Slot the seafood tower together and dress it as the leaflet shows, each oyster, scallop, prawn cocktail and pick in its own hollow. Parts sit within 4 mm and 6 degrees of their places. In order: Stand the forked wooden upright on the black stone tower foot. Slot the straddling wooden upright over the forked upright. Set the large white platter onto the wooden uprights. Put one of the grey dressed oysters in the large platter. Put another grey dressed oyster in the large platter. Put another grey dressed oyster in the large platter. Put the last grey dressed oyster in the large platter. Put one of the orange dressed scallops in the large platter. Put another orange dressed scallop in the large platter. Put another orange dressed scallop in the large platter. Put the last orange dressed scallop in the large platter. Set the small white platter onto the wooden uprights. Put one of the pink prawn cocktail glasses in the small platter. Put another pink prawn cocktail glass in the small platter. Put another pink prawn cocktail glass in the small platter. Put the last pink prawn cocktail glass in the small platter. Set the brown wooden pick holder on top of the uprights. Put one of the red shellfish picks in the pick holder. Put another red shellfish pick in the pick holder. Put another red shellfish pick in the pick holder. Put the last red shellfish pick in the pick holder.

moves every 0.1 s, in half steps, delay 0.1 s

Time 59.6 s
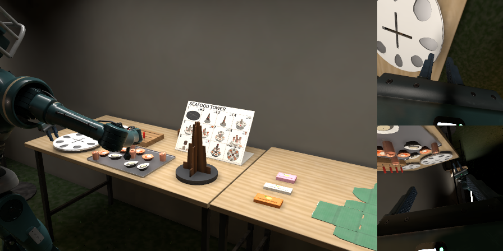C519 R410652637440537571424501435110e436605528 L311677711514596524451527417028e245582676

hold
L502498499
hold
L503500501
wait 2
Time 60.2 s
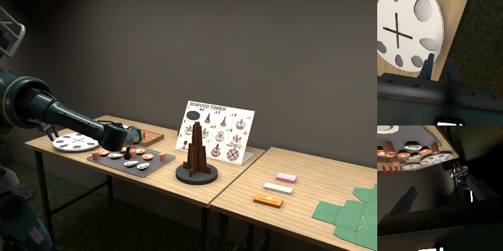C519 R410652637440537571424501435110e436604528 L311676711514596524451527417028e245582676

L505514507498502501504
L510528513496504502512
L515544522493504505500
L517552525492504506500
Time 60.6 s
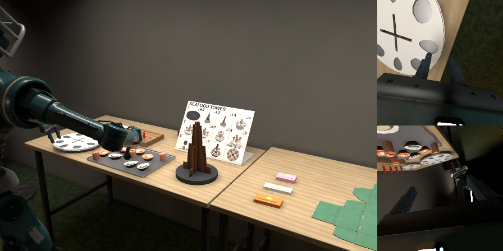C519 R410652637440537571424501435110e436604528 L313681713513597521450525417040e248584677

L511546517
L504536509498502501500
L499530503
L497528499
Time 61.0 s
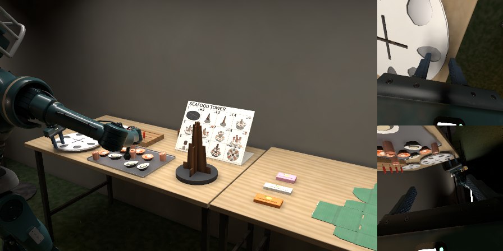C519 R410652637440537571424501435110e436604528 L315690717511598517447521417040e256591678

L497520499
L499512498
L500504500
hold
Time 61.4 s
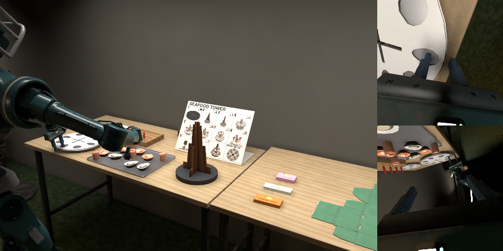C519 R410652637440537571424501435110e436604528 L314694716511598517447521417040e258593678

hold
L498500496
L496502491
L493502488
L491500484
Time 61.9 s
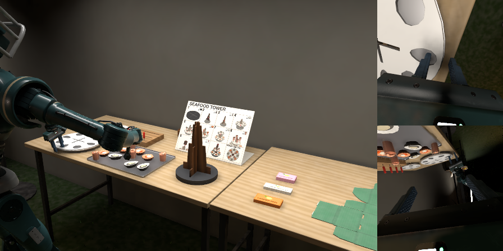C519 R410652637440537571424501435110e436604528 L314694715512598518448521418040e257593678

L488500481
L490500480
L487502479
L487504479
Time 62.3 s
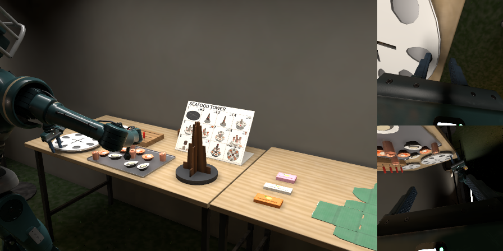C519 R410652637440537571424501435110e436604528 L312694712512598518448522418040e254592677

L485504480
L486504482
L489504485
L494504490
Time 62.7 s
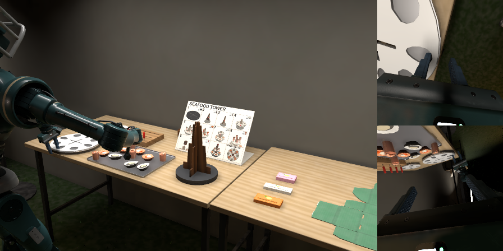C519 R410652637440537571424501435110e436604528 L309694708512598518448522418040e251592677

L495504493
hold
hold
L494504492e501494502
L489504485
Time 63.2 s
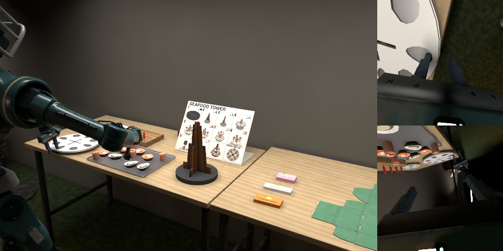C519 R410652637440537571424501435110e436604528 L309694708512598518448522418040e250592677

L490504480
L487504479
L487506479
L487506479
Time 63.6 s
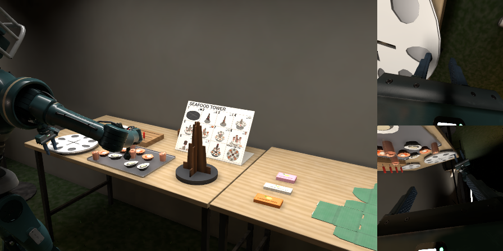C519 R410652637440537571424501435110e437605527 L307694705512598518448522418040e248591676

L487504479
L488500481
L488500481e481508491
L491500482
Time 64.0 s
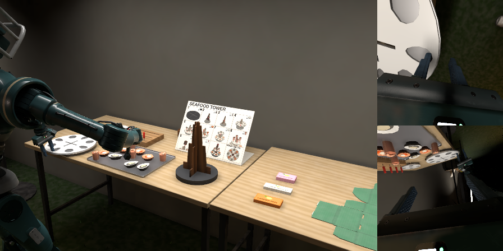C519 R410652637440537571424501435110e437605527 L305695700512598518448521418040e245590676

L491502489
L495502493
L497500497
hold
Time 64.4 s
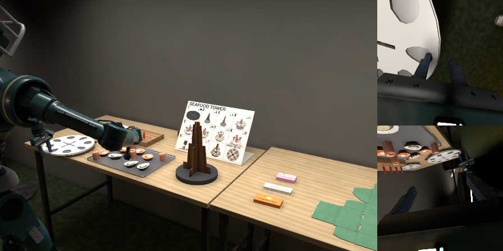C519 R410652637440537571424501435110e436604528 L303695698512598518447521418040e243591674

L499500498
hold
hold
L500494500
L502488499
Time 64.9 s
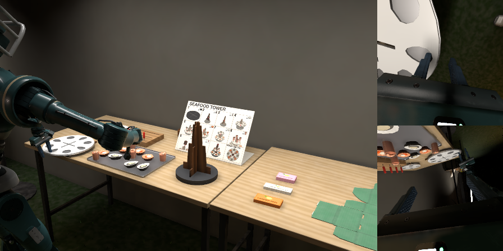C519 R410652637440537571424501435110e436604528 L303695698511598518448521418040e242591674

L500484500506500498500
L498482501512500493505
L496488495519500488500
L495498487524500484500
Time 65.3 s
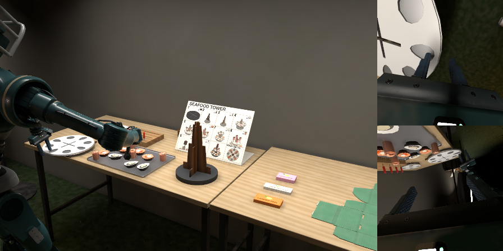C519 R410652637440537571424501435110e436604528 L303691698515596524448528419044e239590673

L492500486527500482500
L491498489529502481500
L492498490529502481500
L493496488529502481500
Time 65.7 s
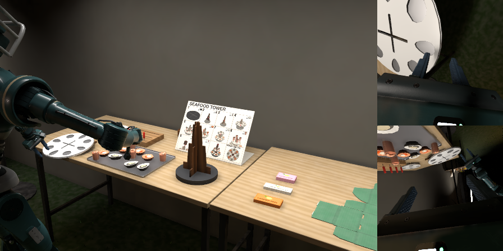C519 R410652637440537571424501435110e436604528 L301691695527587542453550427045e230594668

L493496488529500481503
L494498490531500481500
L498500494531502481496
L499500498529502481500
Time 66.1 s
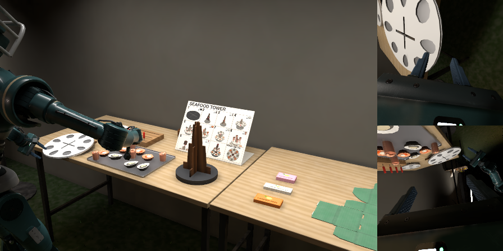C519 R410652637440537571424501435110e436604528 L299691692538571559462571441048e224600662

L503502501529500481500
L503502501529500481500
L503504503529500481500e513536495
L502504504529500481500
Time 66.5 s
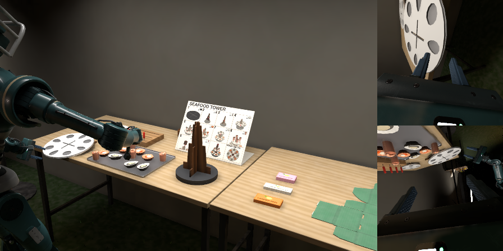C519 R410652637440537571424501435110e436604528 L299691692547551572472586458044e223607659

L503506503529500481500
L503508503529500481500
L503508503529500481500
L503506503527500482500
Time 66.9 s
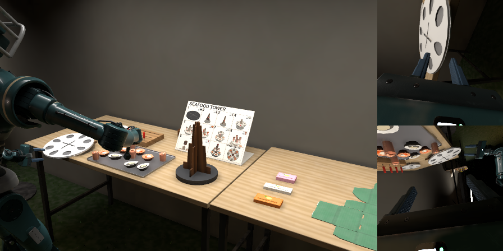C519 R410652637440537571424501435110e436604528 L300693693553526581486596478044e228616657

L503504501525500483500
L503502501524500486500
L501502502518500491500
L501502502512500493500
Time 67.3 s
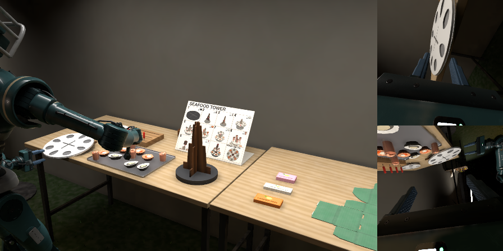C519 R410652637440537571424501435110e436604528 L301694693555505583497600496044e233625654

hold
hold
L498500501500500500500
hold
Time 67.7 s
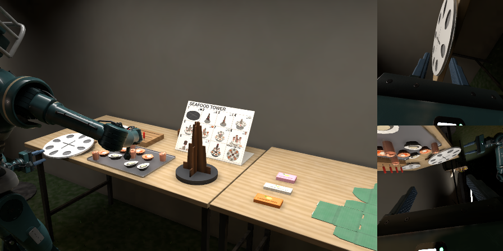C519 R410652637440537571424501435110e436604528 L301694694555500583500600500044e235628653

hold
L502502504500500500509
L501502508500498500520
L503500514
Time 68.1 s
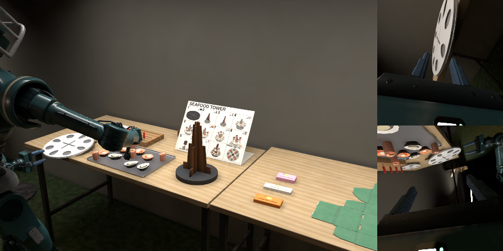C519 R410652637440537571424501435110e436604528 L301694694555500583500600500050e236628653

L508500518
L514500524
L519500531e520498511
L522500532
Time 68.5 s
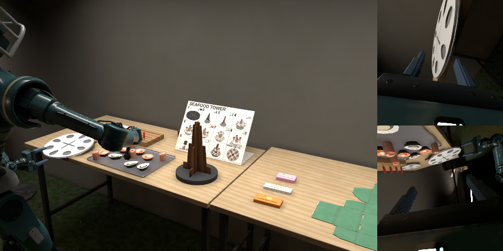C519 R410652637440537571424501435110e436604528 L303694699554500584500600500064e237628654

L519500531
L518500527
L514500524
L513500521
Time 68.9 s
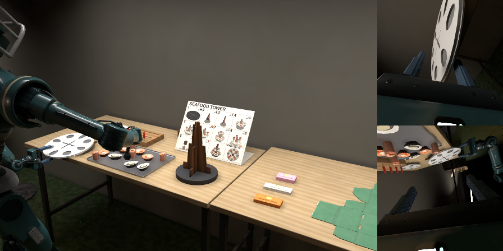C519 R410652637440537571424501435110e436604528 L307694705554500584500600500064e241628655

L511500517
hold
hold
hold
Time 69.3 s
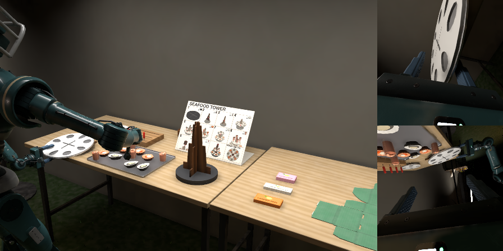C519 R410652637440537571424501435110e436604528 L309694708554500584500600500064e243629656

hold
hold
L498502501
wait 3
L500500500500500500493
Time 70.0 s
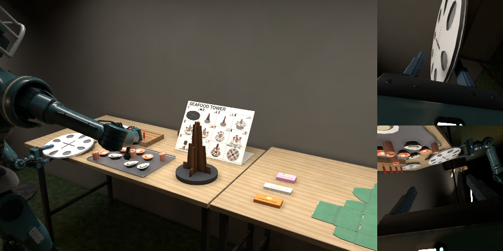C519 R410652637440537571424501435110e436604528 L309695708554500584500600500064e243629656

hold
hold
hold
L500500500500500500487
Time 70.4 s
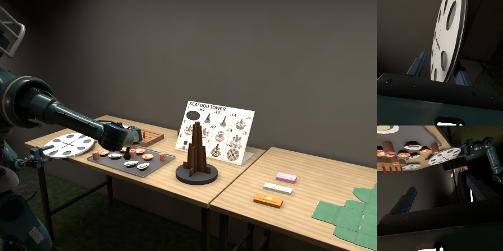C519 R410652637440537571424501435110e436604528 L309695708554500584500600500057e243629656

hold
hold
hold
L500500500500500500487
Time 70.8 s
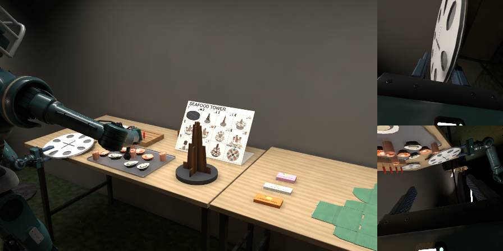C519 R410652637440537571424501435110e436604528 L309695708554500584500600500044e243629656

hold
hold
hold
L500500500500500500488
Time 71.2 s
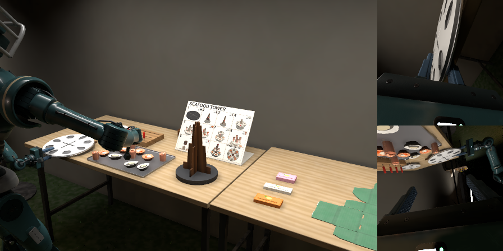C519 R410652637440537571424501435110e436604528 L309695708554500584500600500031e243629656

hold
hold
hold
L500500500500500500495
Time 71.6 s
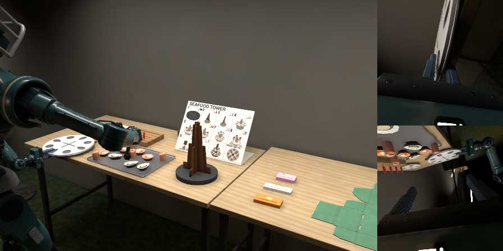C519 R410652637440537571424501435110e436604528 L309695708554500584500600500019e243629656

hold
hold
hold
hold
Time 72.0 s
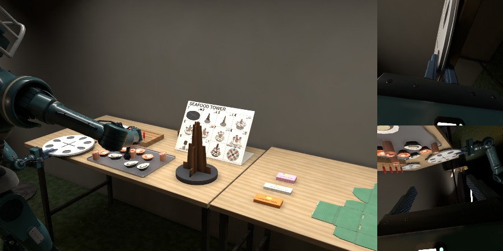C519 R410652637440537571424501435110e436604528 L309695708554500584500600500014e243629656

hold
L500500500500500500486
hold
hold
hold
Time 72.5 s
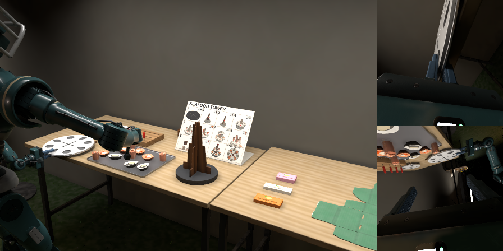C519 R410652637440537571424501435110e436604528 L309694708554500584500600500010e243629656

hold
hold
L501496497
L501486497
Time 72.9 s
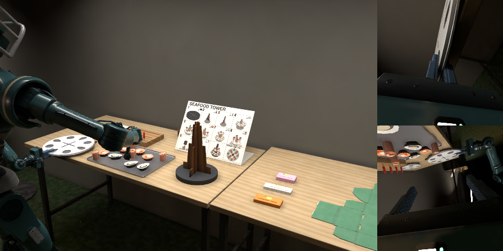C519 R410652637440537571424501435110e436604528 L309694708554499584501600501010e243629656

L501478497498500501500
L499470498
L500466500
L501464502
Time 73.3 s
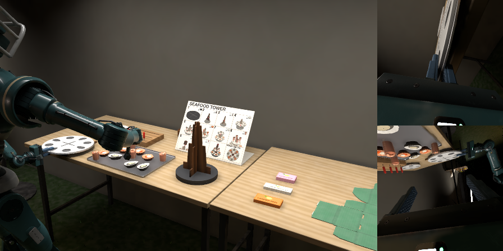C519 R410652637440537571424501435110e436604528 L308691707554504584498600496010e240626657

L502462506
L502458506
L501462502
L500468500
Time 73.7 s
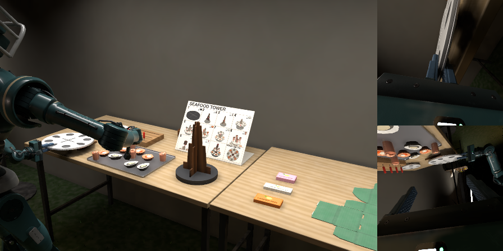C519 R410652637440537571424501435110e436604528 L309684708554505584498600496010e236621659

L500474500
L500480500e506498504
L500488500
L502492499
